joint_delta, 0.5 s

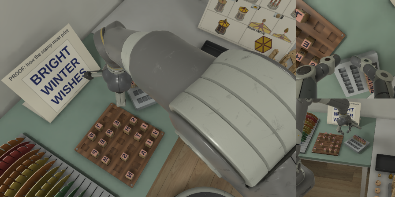R joints -30 48 -27 86 9 56 6, 689 117 74, 7 -3 -100, 90 -43 7, 20, tips 0 -23 176, 30 124 157, 0 21 178, -30 124 157. Torso joints 755. Camera 310 263 749, 40 -28 -87, -51 -86 5

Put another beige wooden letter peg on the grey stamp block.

R348509433521535528794501t500500500i500501499m500500500r500500500
